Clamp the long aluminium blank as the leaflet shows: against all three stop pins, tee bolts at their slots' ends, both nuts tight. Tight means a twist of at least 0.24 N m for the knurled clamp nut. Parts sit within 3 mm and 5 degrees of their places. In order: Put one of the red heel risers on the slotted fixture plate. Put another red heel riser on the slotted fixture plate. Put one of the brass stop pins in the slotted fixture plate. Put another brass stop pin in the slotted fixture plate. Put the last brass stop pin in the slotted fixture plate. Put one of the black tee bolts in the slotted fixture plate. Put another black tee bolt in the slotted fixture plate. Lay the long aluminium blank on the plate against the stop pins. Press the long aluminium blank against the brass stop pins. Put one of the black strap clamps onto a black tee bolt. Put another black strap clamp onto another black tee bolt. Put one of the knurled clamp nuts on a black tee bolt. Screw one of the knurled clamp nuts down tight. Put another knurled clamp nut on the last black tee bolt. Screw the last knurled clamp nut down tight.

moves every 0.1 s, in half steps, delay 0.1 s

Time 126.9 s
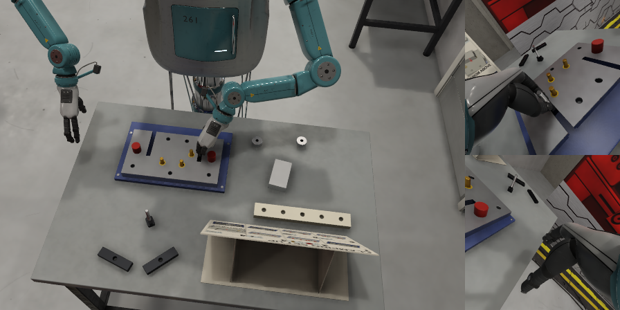C557 R388763450500600500497500400096t515488623i521606624m504606625e352675523 L485777437476597508535501594000t516464624i516445626m506455563e576721474

L498498489
L498500489
L498500489
L499498487
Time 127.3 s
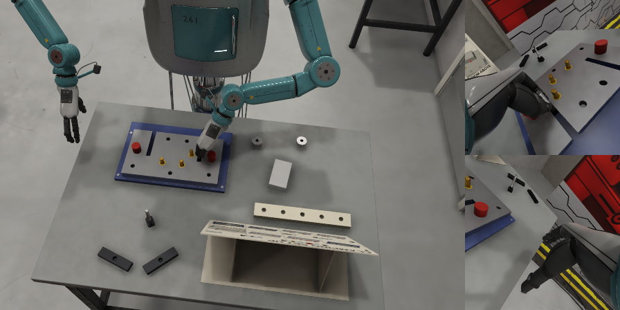C557 R388763450500600500497500400096t515488623i521606624m504606625e352675523 L484777435476597508535501594000t515464624i516445626m506455563e576721473

L499498487
L498500489e499494492
L499498492
L499498492
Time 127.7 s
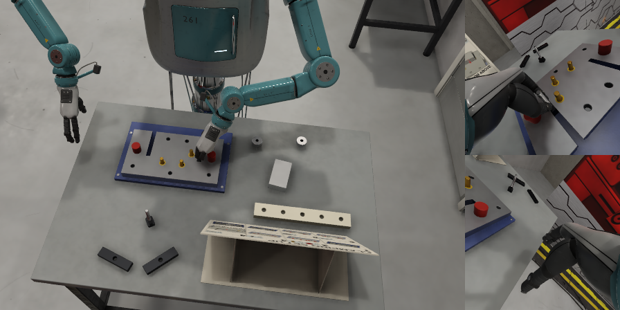C557 R388763450500600500497500400096t515488623i521606624m504606625e352674523 L484777433475597508535501594000t515464624i516445626m506455563e575720471

L497500493
L499500494
L500500493
L500500500
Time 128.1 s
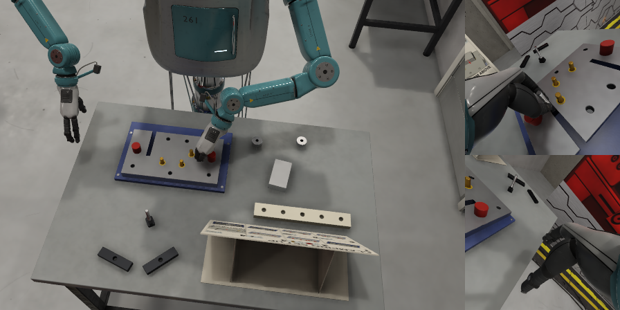C557 R388763450500600500497500400096t515488623i521606624m504606625e352674523 L484777432475597508535501594000t515466624i516446625m506455563e575720471

hold
hold
hold
hold
hold
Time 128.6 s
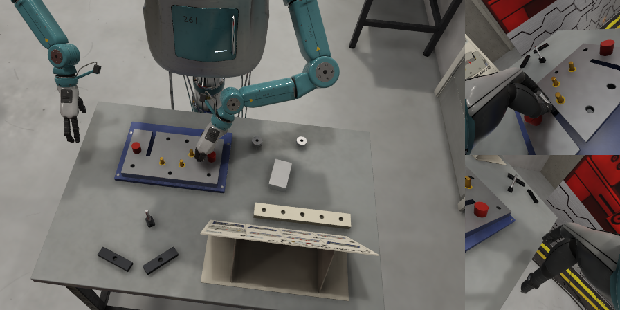C557 R388763450500600500497500400096t515488623i521606624m504606625e352674523 L484777432475597508535501594000t515466624i516446625m506455563e575720471

Lt501495499i501504499
Lt500499500i500501500
Lt500501500i500499500
Lt500502500i500499500
L500500500t500502500i500498500
Lt500502500i499497500
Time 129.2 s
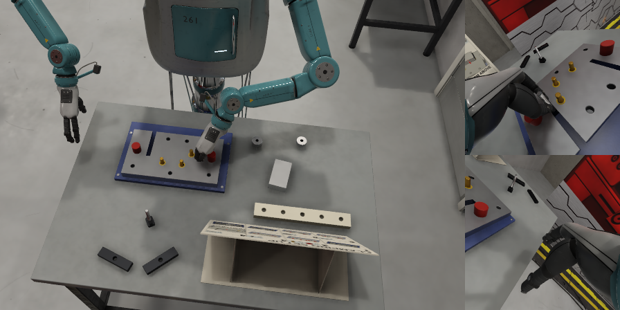C557 R388763450500600500497500400096t515488623i521606624m504606625e352674523 L484777432475597508535501594004t515468624i516444626m506455563e575720471

Lt500507500i499490500m500500502
Lt500507500i499489500m500501507
Lt500504500m500501505
Lm500502505
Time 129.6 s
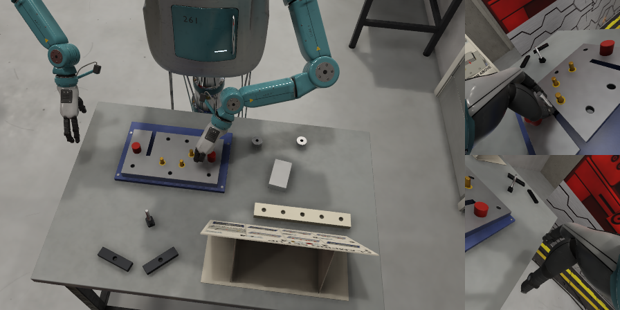C557 R388763450500600500497500400096t515488623i521606624m504606625e352674523 L484777432475597508535501594015t515475624i515434625m507456568e575720471

Li500498500m500501504
Lm500501504
hold
Lm500500502
Lm500499502
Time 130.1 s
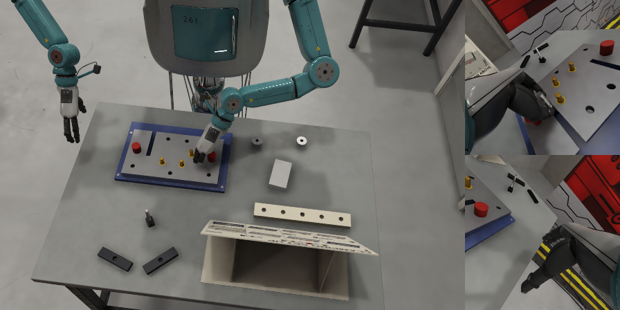C557 R388763450500600500497500400096t515488623i521606624m504606625e352674523 L484777432475597508535501594016t515475624i515431626m507457574e575720471

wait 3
Ri498500500m500488501
Ri496500500m500457488
Ri495500500m501442464
Rm502458455
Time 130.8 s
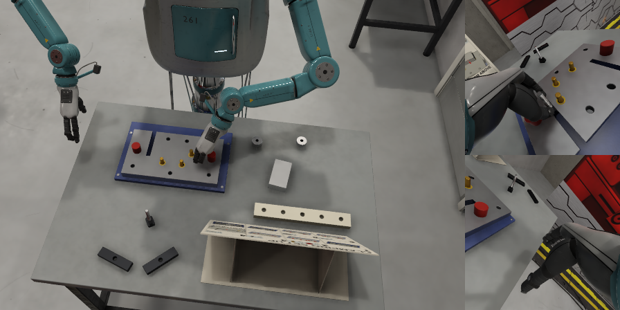C557 R388763450500600500497500400086t515488623i518605624m504574619e352674523 L484777432475597508535501594016t515475624i515431626m507457574e575720471

Ri498500500m502482467
Rm501496486
Rm500498493
Rm500500495
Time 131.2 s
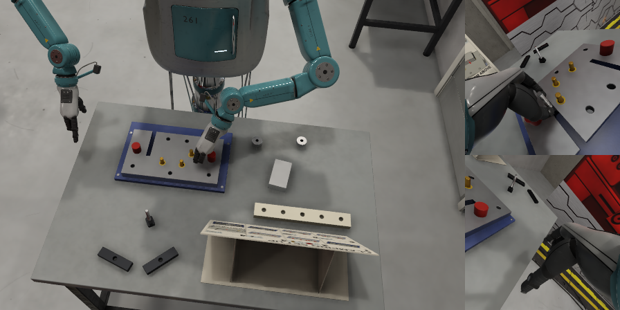C557 R388763450500600500497500400071t515488623i516605624m506544578e352674523 L484777432475597508535501594016t515475624i515431626m507457574e575720471

R502500497m500500497 L500494500
R507500493 L500482500
R512498487501498498500t500502501i500498501 L500466500t501501500i500499500
R517500480t500507502i500494502m500500498 L500452500
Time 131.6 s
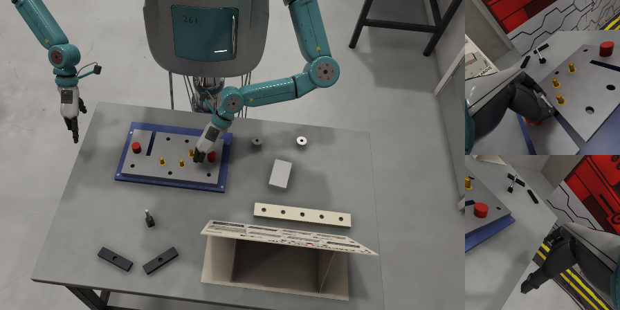C557 R389763449500600500497500400072t515488623i515605624m506544574e352678524 L484774432476597508535501594016t515475624i515431626m507457574e575719470

R521500471500496497500t500501500i500499500m500499500 L508440496t500502500
R527500463500496497500t500501500i499500500m500500501 L522434493t500501500
R532500459500496497500t500501500i499500500m500500501 L532442493500494500500t500503500i500497500
R533500460500496497500 L532466496501482498500e518484498
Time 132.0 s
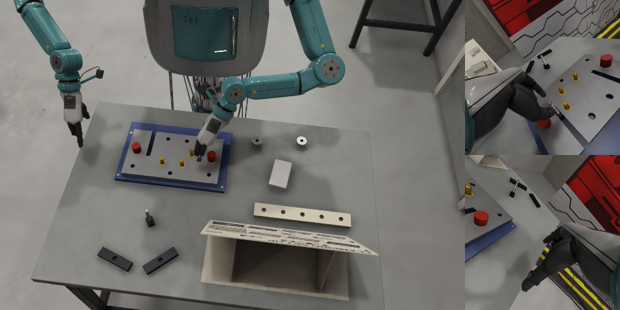C557 R394763442502600501500501400066t515490624i515601625m506543574e355692523 L487762431475597507534502594018t515476624i515430626m507456574e580713469

R532498462500494497500t500502501 L530488497501474496500t500504500i500496500
R532500462500494497500t500508502i500493502m500500498 L528496495502470494500t500504500i500497500
R532500462501496496500t500503500i500497500m500500499 L530498497503468495500t500504500i500497500
R531500463501496496500t500507502i500492502m500500499 L534500497503468495500t500504500i500496500
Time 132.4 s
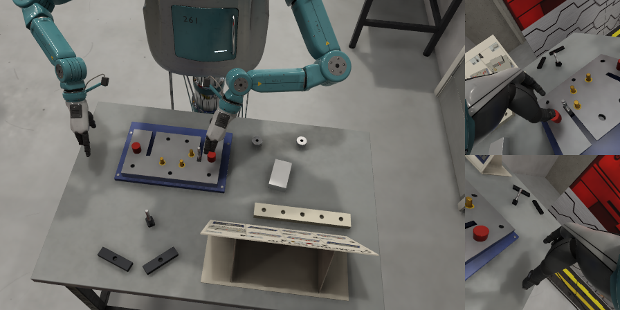C557 R401763434505600501504501400058t515497625i515597626m506544573e359703518 L493759430477597504516500599024t515481624i515426626m507456574e581714469

R531500463500494497500t500496499i500505499m500500501 L538502495503468495500t500503500
R531498463500494497500t500499499i500504498 L541502495503468495500t500504500i500496500
R531498460500496497500i500503498 L542500493502470494500i500497500
R532500459500496497500i500501499 L543500491502470494500t500505500i500495500e504496501
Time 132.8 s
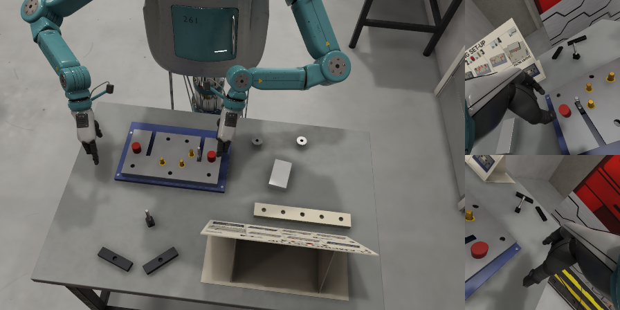C557 R408762426507600502508501400057t515497625i515596627m506543574e364710510 L501759429479598501492497600031t515485624i515421626m507456574e582715471

R533500460500496497500t500502499 L543500491503468495500i500497500
R532500462500496497500t500503499i500504498 L545500493503468495500t500505500i500495500
R532498462500496497500t500504500i500507498 L543502494505470493500
R532498462501496496500t500507501i501500500m500500499 L542502496505470493500t500505500i500495500
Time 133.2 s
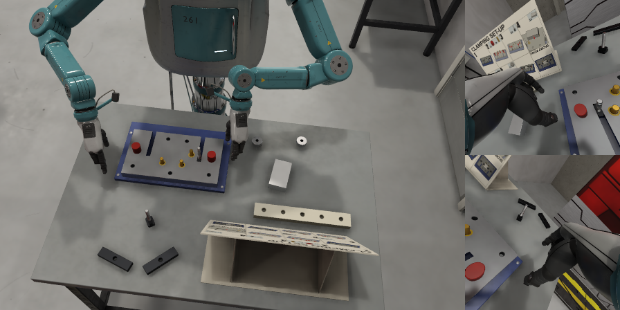C557 R415762418509600502511501401053t515500624i515593627m506543574e371715502 L511759428483599499470496595039t515490625i515416626m507456574e583715472

R532498462501494496500t501517501i501489501m500500497 L543500494503468495500
R532498462500494497500t500502500i500504498m500500501 L543500494502468494500t501505500i500495500
R532500462500496497500t499498499i499504497m500500501 L543500491502468494500t501505500i500496500
R531502463500496497500t499495499i499505497 L543500491503468495500t500505500i500495500
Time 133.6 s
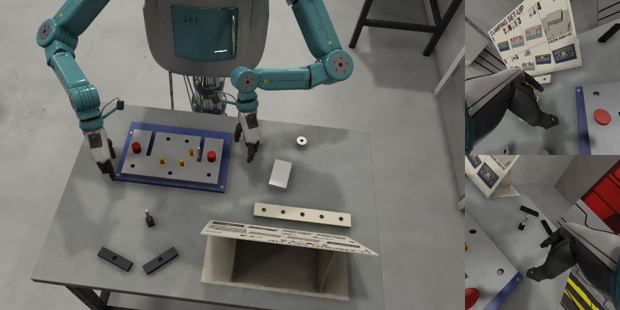C557 R422762410512599503515501401042t516509625i516588628m506543574e377718494 L520759426487599498448495586047t515495625i515411626m507456574e583716473

R533500464500496497500t500500499i500499498 L542500493503470495500t500505500i500496500e504496498
R534500463500496497500t500503500i500503500 L542502493502470494500t500505500i500496500
R532498462500496497500t501515500i501491501m500500498 L539504491502468494500t500505500i500495500
R531496460498494496500t500502500i500498499m500500501 L535504493503468495500t500504500
